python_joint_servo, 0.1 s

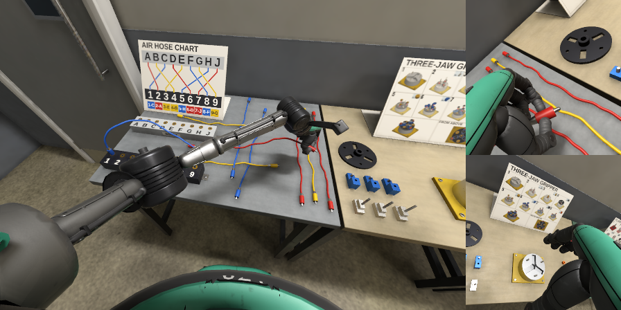R joints 71 114 -26 113 -85 95 -145, 297 -501 491, 1 0 -100, 86 -51 1, 96, tips 15 -12 123, 21 106 124, 4 106 125, -13 107 122, -28 104 102. L joints 58 -5 -65 65 40 -58 33, 505 -215 99, -13 -20 -97, -83 55 0, 2, tips 18 -34 106, 18 -57 108, 7 -45 63, -10 -42 56, -22 -41 51. Torso joints 320. Base. Head 5 48. Camera 101 6 551, 62 6 -78, 8 -100 0
right.servo_j([1.243, 1.992, -0.462, 1.964, -1.489, 1.654, -2.537])
right.gripper.move(0.096)
right.move_thumb(0.015, -0.012, 0.123)
right.move_index(0.021, 0.106, 0.124)
right.move_middle(0.004, 0.106, 0.125)
right.move_ring(-0.013, 0.107, 0.122)
right.move_little(-0.028, 0.104, 0.102)
left.servo_j([1.009, -0.092, -1.134, 1.143, 0.694, -1.015, 0.568])
left.gripper.move(0.002)
left.move_thumb(0.018, -0.034, 0.106)
left.move_index(0.018, -0.057, 0.108)
left.move_middle(0.007, -0.045, 0.063)
left.move_ring(-0.010, -0.042, 0.056)
left.move_little(-0.022, -0.041, 0.051)
torso.move(0.320)
base.move(0.000, 0.000, 0.000)
head.move(0.083, 0.842)

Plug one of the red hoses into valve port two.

right.servo_j([1.242, 1.991, -0.460, 1.964, -1.489, 1.656, -2.536])
left.servo_j([1.158, -0.107, -1.233, 1.138, 0.881, -1.030, 0.460])
left.gripper.move(0.000)
left.move_thumb(0.020, -0.057, 0.091)
left.move_index(0.023, -0.035, 0.092)
left.move_ring(-0.011, -0.043, 0.056)
left.move_little(-0.021, -0.041, 0.051)
head.move(0.083, 0.840)
